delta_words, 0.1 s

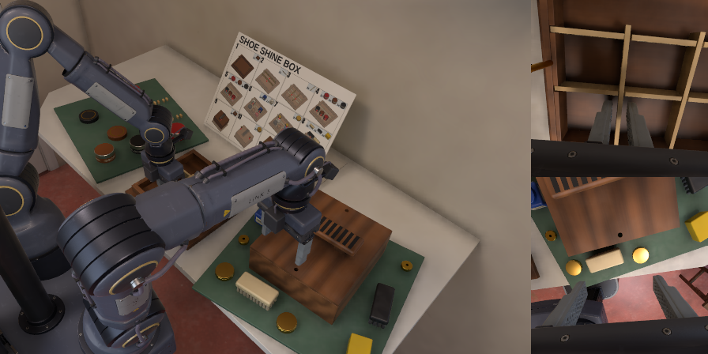R 73 701 524, 0 100 0, 68 0 -73, 80. L -208 892 819, 1 100 0, 73 0 -69, 17. Base. Camera 1825, 4 71 70, 100 -5 0

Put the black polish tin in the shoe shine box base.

R right 0 L up 5 tipaway 0 B500500500
